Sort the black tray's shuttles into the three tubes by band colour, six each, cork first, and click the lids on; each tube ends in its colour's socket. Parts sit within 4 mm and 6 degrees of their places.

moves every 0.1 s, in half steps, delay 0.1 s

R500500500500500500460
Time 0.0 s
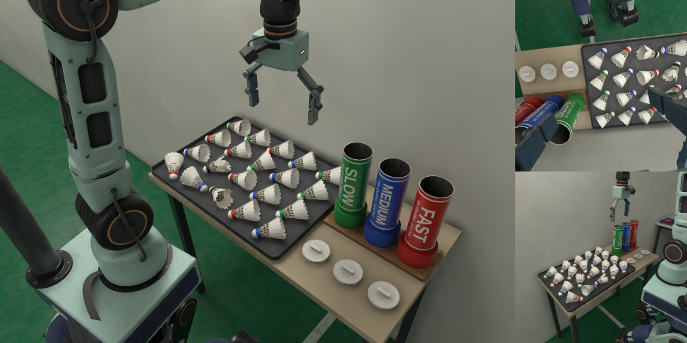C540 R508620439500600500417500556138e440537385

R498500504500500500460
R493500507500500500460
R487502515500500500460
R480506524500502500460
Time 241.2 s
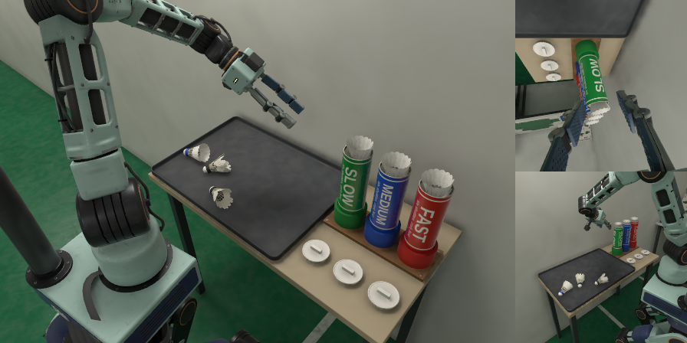C540 R509635465569567471539499592041e421547419

R415518557513502531500
R413520557515502533500
R415522557515502533500
R413524559515502533500
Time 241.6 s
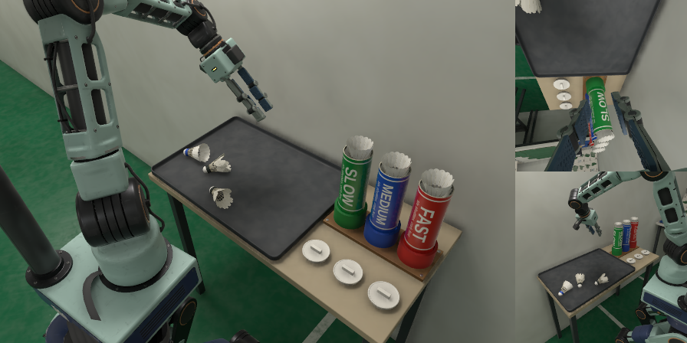C540 R491639477551583478540499592038e422547418

R413526559515502533500
R415528557515502533500
R419528557515502533500
R419532559515502533500
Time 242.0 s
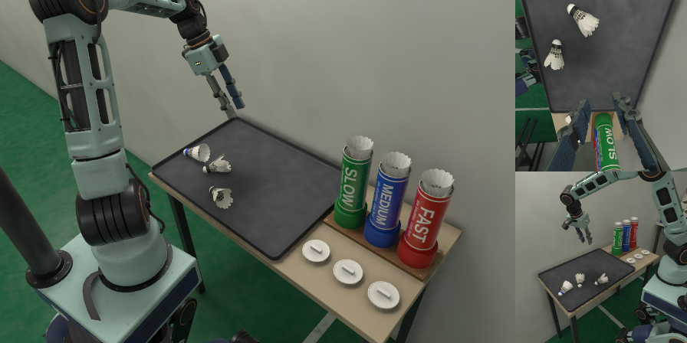C540 R472644489530595487542499591038e424548421

R419534557515502531500
R417538555514502529500
R419542553514502529500
R421548554514502527500
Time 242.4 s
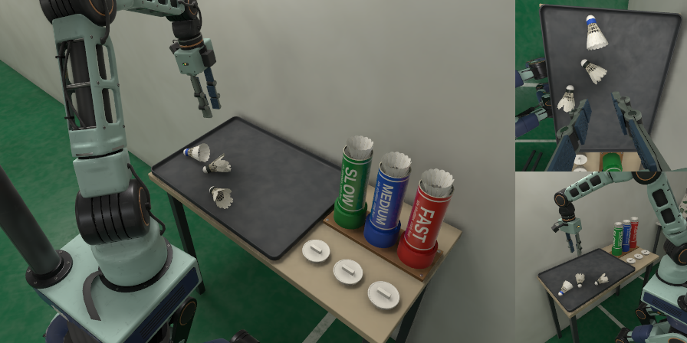C540 R454652502508600496543500590038e425551426

R426552550512502525500
R428560546510500523500
R434566543510500521500
R447572536509502517500
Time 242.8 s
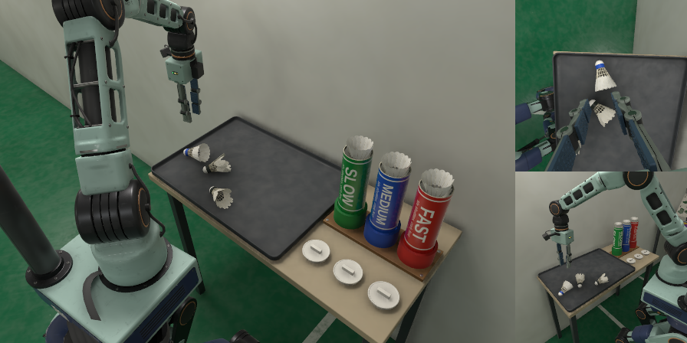C540 R438663512490599504543501590038e426557433

R462572527507502513500
R474570518
R485564511
R494554505
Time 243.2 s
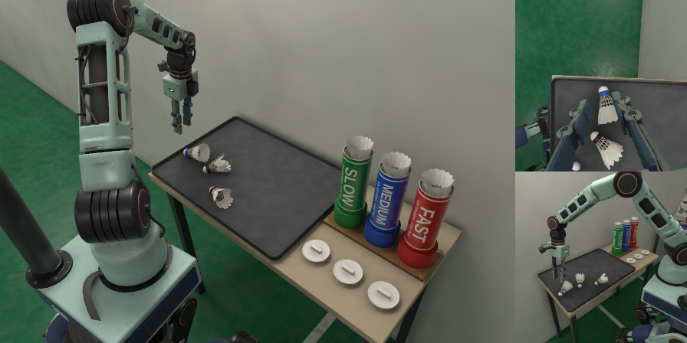C540 R430678517483598507544501590038e426563440

R498542502
R500528500
R502518498502500500500
hold
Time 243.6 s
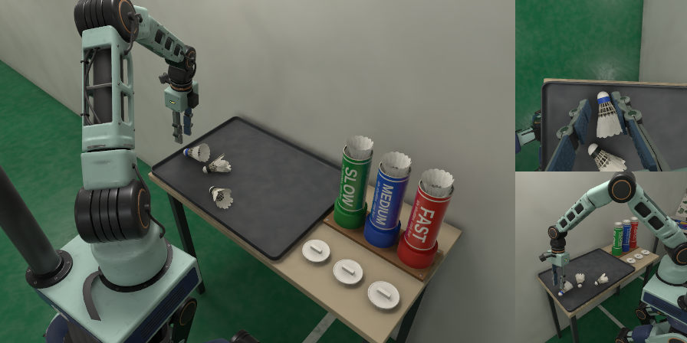C540 R429686518483598508544501590038e427566443

hold
hold
R500504500
R500506500
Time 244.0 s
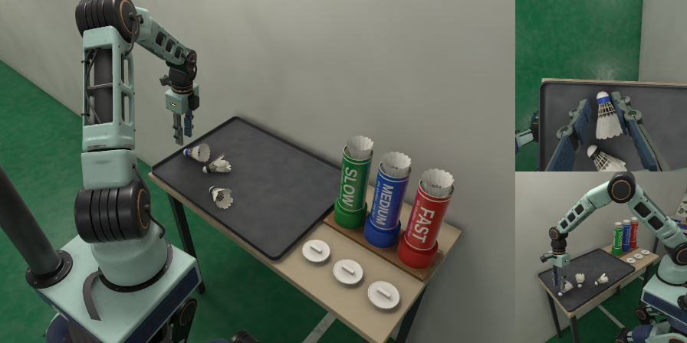C540 R430687517483598508544500590038e427566443

R500512500
R500516500
R500522500
R500528500
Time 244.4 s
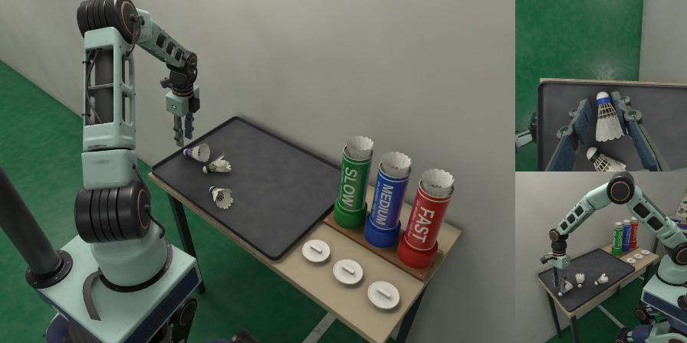C540 R430690517483598508544500590038e427567444

R498534500
R498534500
R500532500
R500530498
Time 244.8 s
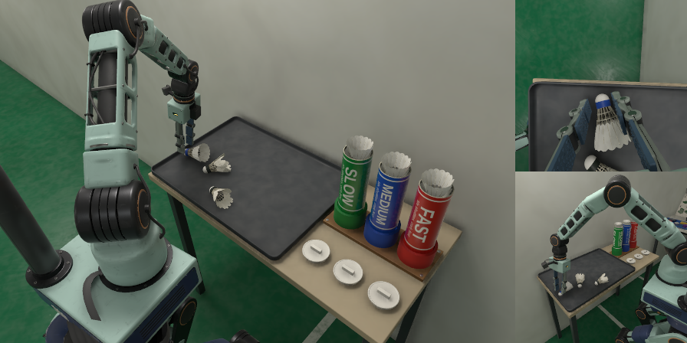C540 R429697517483598508544500590038e427571447

R500524500
R500518500
R500512500
R500508502
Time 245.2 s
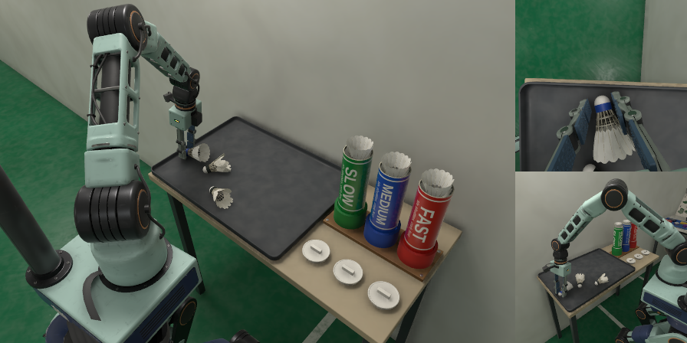C540 R429702517483598508544500590038e428573449

hold
hold
R500498500500500500483
hold
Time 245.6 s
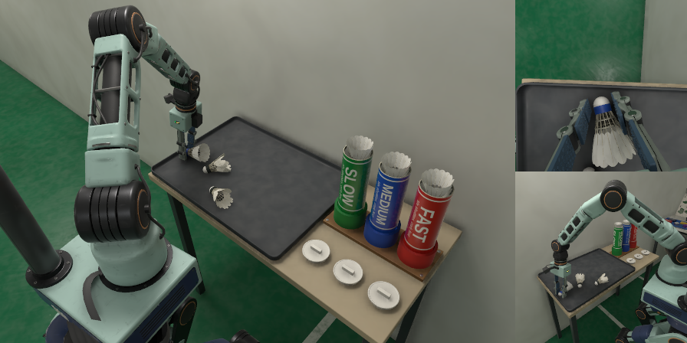C540 R429702517483598508544500590038e428573449

R500500500
hold
hold
hold
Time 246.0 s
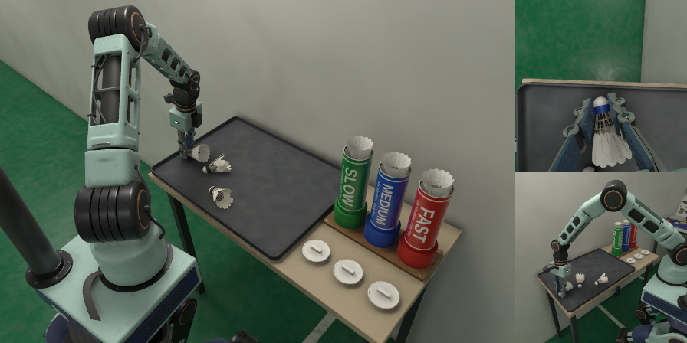C540 R429702517483598508544500590025e428573449

R500496500
R500488500
R500476500
R500466500
R500454500
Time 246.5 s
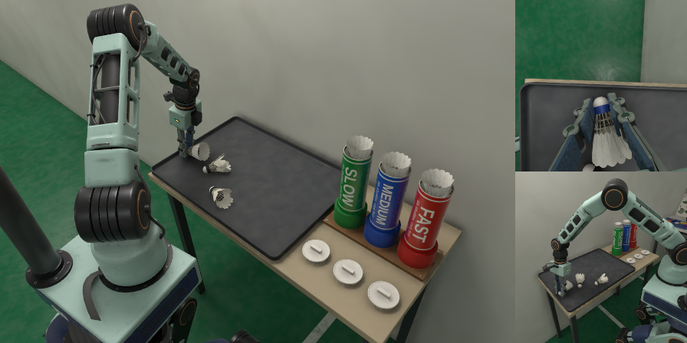C540 R429699518483598508544500590025e427571447

R502444498
R504430496
R509420493498500498500
R519412486497500494500
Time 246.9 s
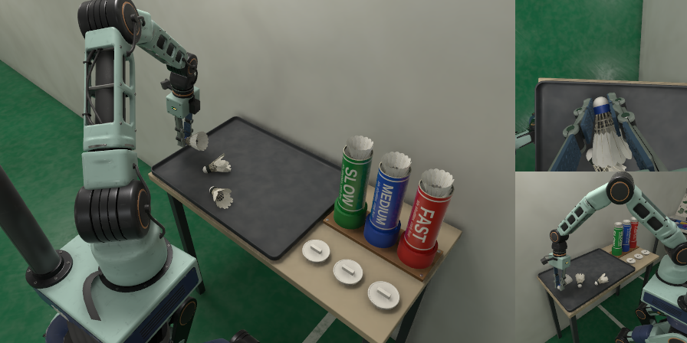C540 R430685517483598509544500590025e427563441

R530412480495500492500
R542412473493498487500
R551418466493498485500
R558428459491498483500
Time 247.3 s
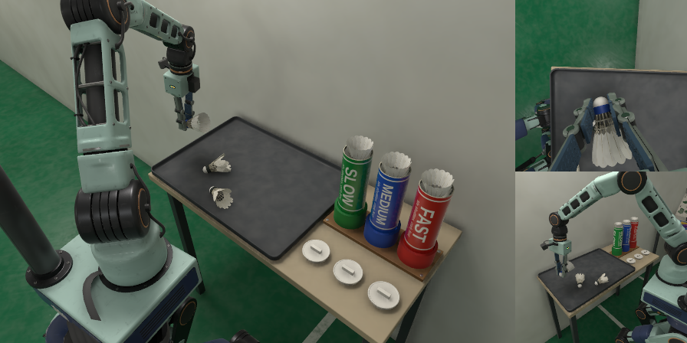C540 R438666512491599505543499590025e425555431

R564436455490498481500
R568444454490498479500
R572446450490498479500
R573452448490498477500
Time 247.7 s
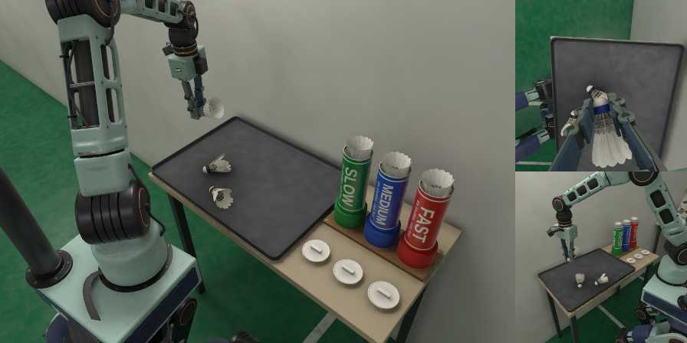C540 R452652502504600499542499591025e425550423

R577458448488498475500
R579460446488498475500
R579462444488498475500
R579464444488498473500
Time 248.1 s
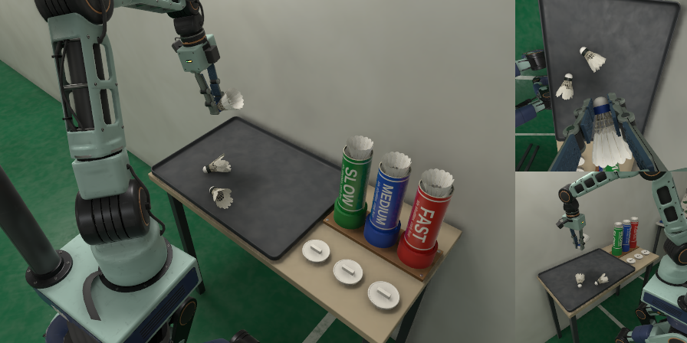C540 R468643491522597492541498591025e426546417

R579468444486498473500
R581472443486498473500
R581474445488498473500
R581476447488498471500
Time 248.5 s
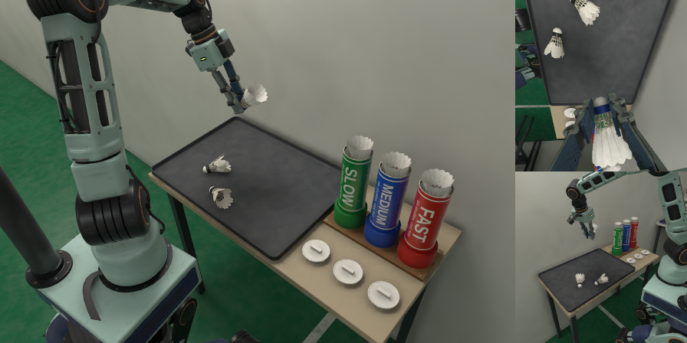C540 R485636479540590485539498592025e426544412

R583480443488498471500
R583482443488498473500
R585480443488498473500
R585482443488498473500e496500498
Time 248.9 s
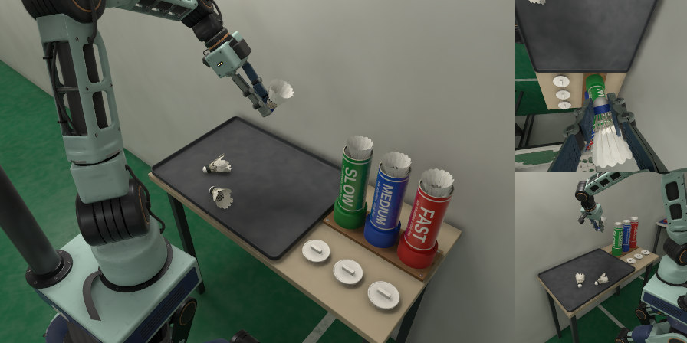C540 R503632466557579478537498593025e427542409

R585486445488498475500
R585488443488498475500
R587488439490498475500
R583490441492496477500
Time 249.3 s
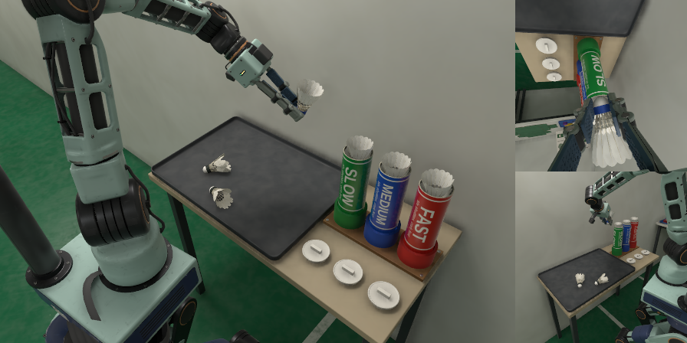C540 R522628454571565473536500593025e427543409

R581494441492496479500
R583496441492498481500
R583498443492498481500
R583502443493498483500
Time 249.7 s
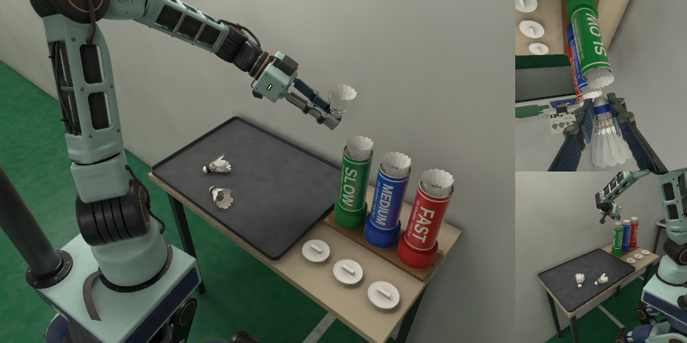C540 R540627441580552471534500594025e429544413

R581506443495498486500
R577512446497498490500
R568518454497498492500
R558524459
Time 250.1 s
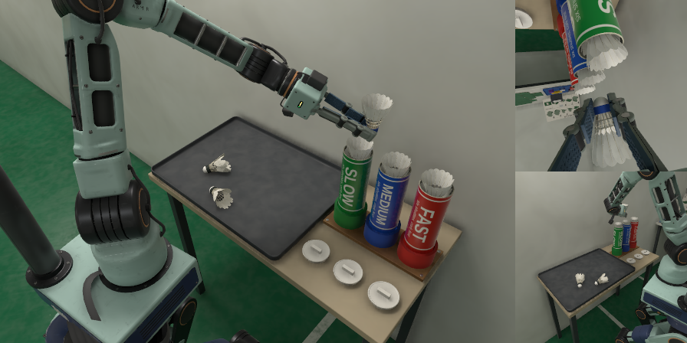C540 R557628429585543470533501594025e433549422

R545528468
R530530478
R519532486
R508526495
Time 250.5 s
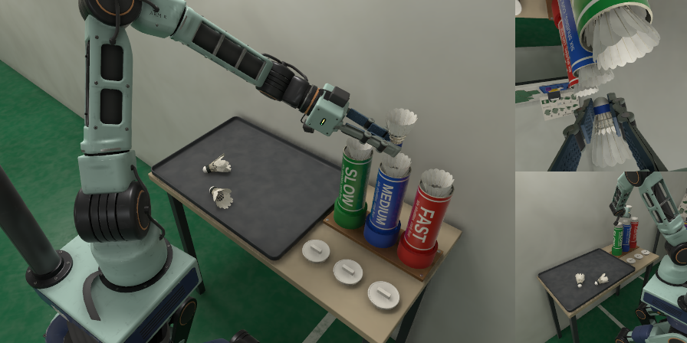C540 R566634423586542470533501594025e437554430

R502516498
hold
R500502500500500500540
R500500500500500500540
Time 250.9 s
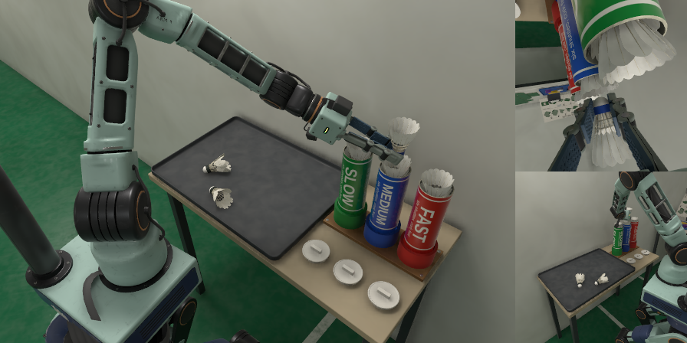C540 R567637423586542470533501594025e437556431

R500500500500500500540
R500500500500500500540
R500500500500500500530
hold
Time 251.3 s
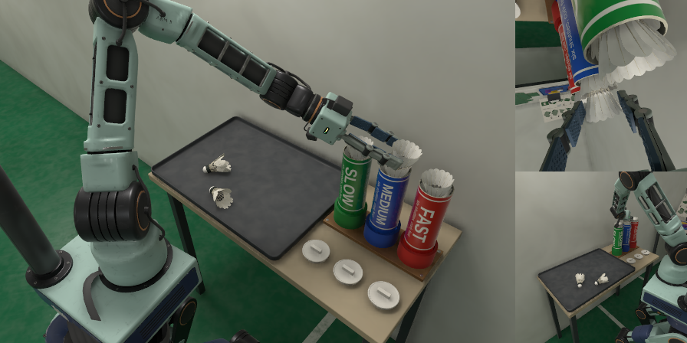C540 R567637423586542470533501594071e437556431

hold
hold
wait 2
R500496500
R500490500
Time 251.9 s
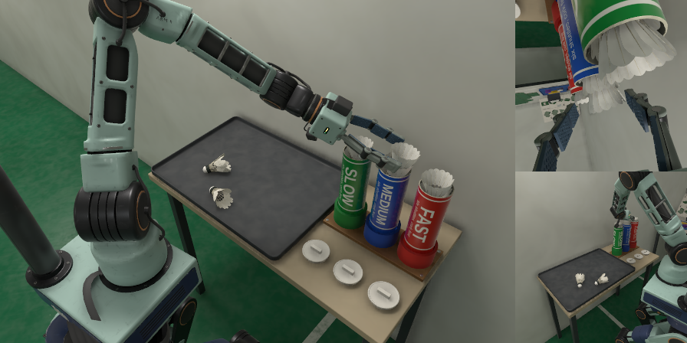C540 R567637423586542470533501594080e437555431

R500482500
R500476500502500502500
R500468500505502510500
R502464498508502519500
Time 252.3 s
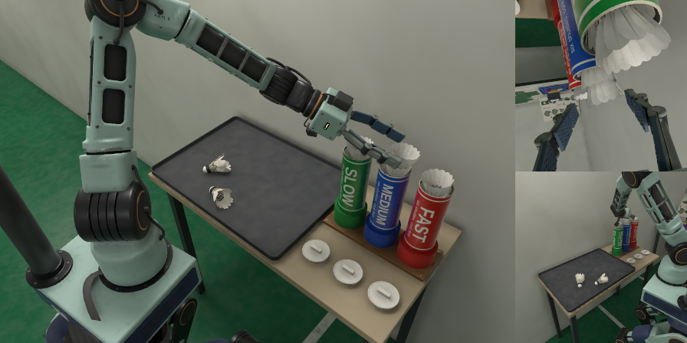C540 R566633423585543470533500594080e438551424

R504468496510502525500
R504480498512502529460
R506490501511502531460
R506492501511502531460
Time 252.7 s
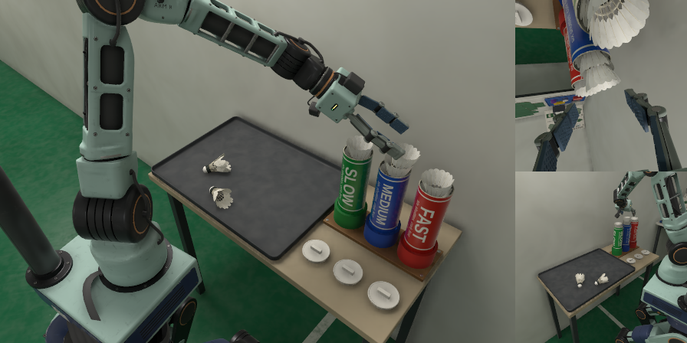C540 R567627423574561473535500594073e445544409

R506496501512502529460
R506498502512502529460
R508498501513502531468
R506498501513502531500
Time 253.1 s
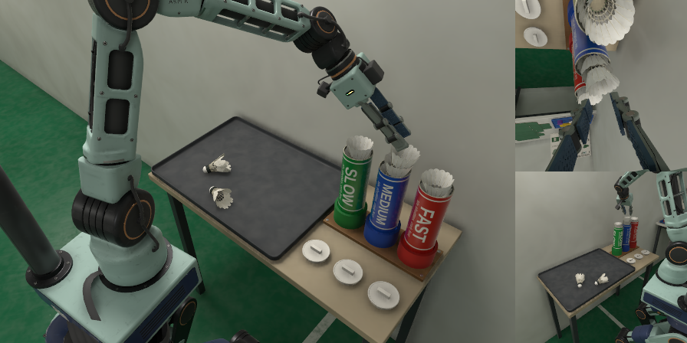C540 R568626423558578477537500593019e452544405

R506498501514502529500
R506498501512500529500
R508498499511502531500
R508498499514502529500
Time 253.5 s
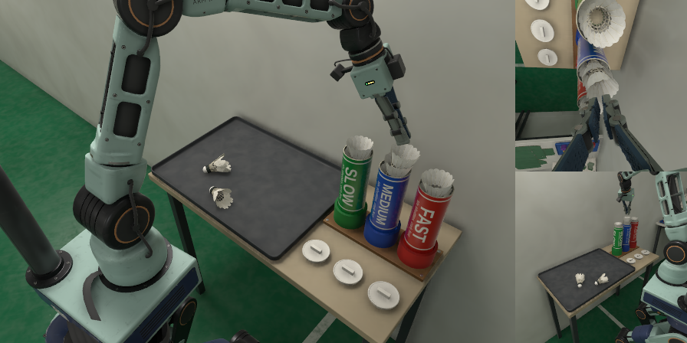C540 R570625423539591484538500592008e463547405

R506500501514502529500
R506502499512502529500
R506508499513502531500
R504518496514502529500
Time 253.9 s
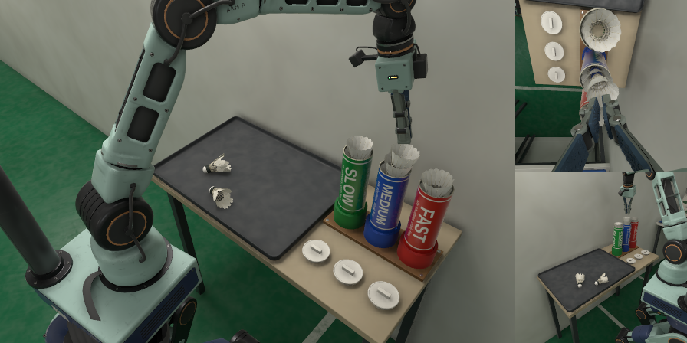C540 R571625423517598493540500592008e476554404

R504530496510502525500
R504540498506502519500
R502540500505500510500
R500530498
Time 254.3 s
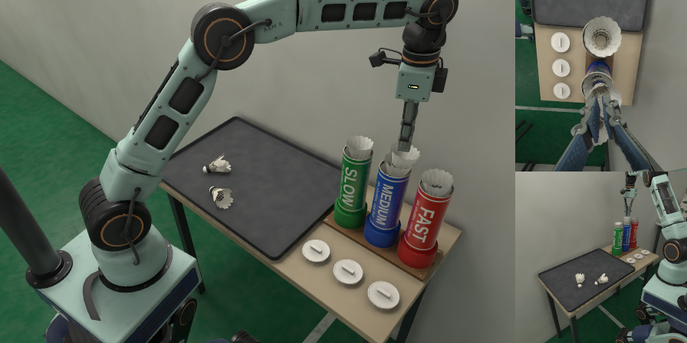C540 R572632422500600499541501591008e486562403

R500520500
R500514502
R494512499
R488512497
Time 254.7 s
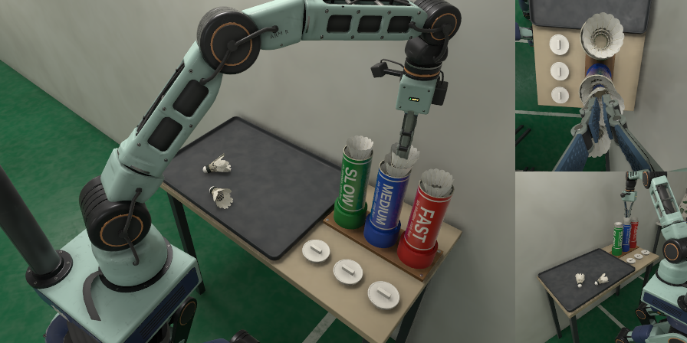C540 R572637422500600500540500591008e486561404

R486510497
R488508499
R492506499
hold
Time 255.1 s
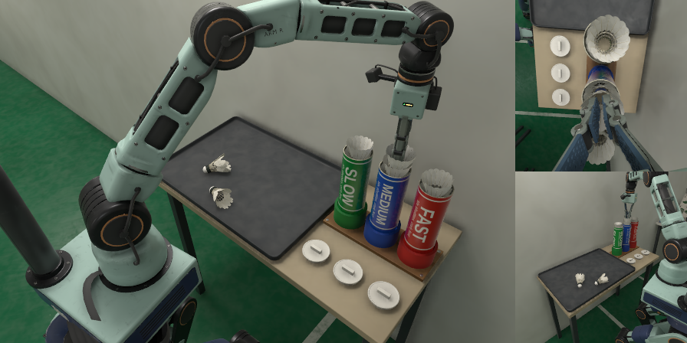C540 R569639422500600500540500591008e483559403

hold
hold
hold
R500504500
R500506500
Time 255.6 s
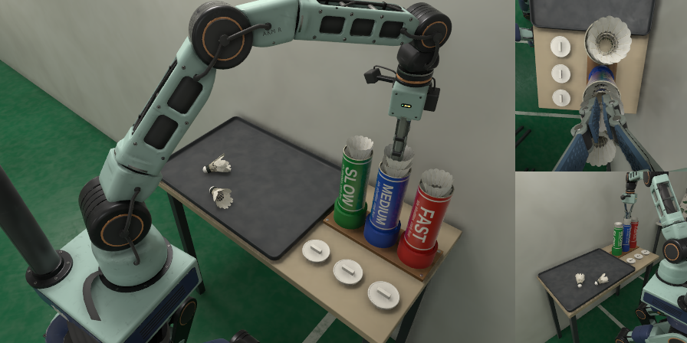C540 R569639422500600500541500591008e483559403

R500508500
R500508500
R500506500
R498506500
